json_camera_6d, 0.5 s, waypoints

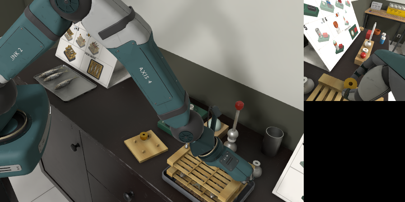R 229 193 800, 29 45 84, 71 49 -51, 11, tips 17 29 124, 15 66 125, 6 45 63. Base. Camera 1597, 1 -80 -60
{"arm": {"position": [0.229, 0.193, 0.800], "rotation": [0.639, -0.748, 0.180, 0.712, 0.487, -0.505], "gripper": 0.011, "thumb": [0.017, 0.029, 0.124], "index": [0.015, 0.066, 0.125], "middle": [0.006, 0.045, 0.063]}, "base": [0.000, 0.000, 0.000]}

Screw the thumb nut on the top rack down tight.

{"arm": {"position": [0.227, 0.193, 0.800], "rotation": [0.624, -0.777, -0.085, 0.602, 0.546, -0.582], "gripper": 0.000, "thumb": [0.017, 0.043, 0.120], "index": [0.018, 0.052, 0.121], "middle": [0.006, 0.044, 0.064]}, "base": [0.000, 0.000, -0.001]}
